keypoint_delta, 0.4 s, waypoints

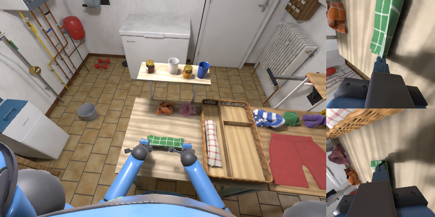R 134 861 317, 6 83 55, -8 55 -83, 2. L -102 862 341, 5 83 55, -9 56 -83, 2. Base. Head 6 54. Camera 918, 0 81 59, 100 0 0

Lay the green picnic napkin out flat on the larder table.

R496534456502476527502487523 L495534456502487522502476525 B500500500
